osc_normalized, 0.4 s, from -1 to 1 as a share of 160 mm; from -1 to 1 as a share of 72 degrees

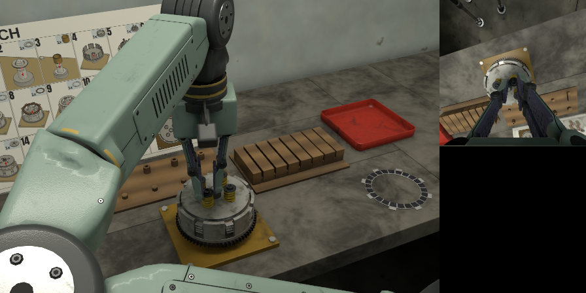R 621 48 122, 0 0 -100, 44 90 0, 16. Base. Camera 167 286 538, 71 -41 -57, -51 -86 -3

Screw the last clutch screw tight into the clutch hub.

[0.005, 0.001, 0.000, 0.001, 0.001, 0.630, 0.74, 0.000, 0.000, 0.000]
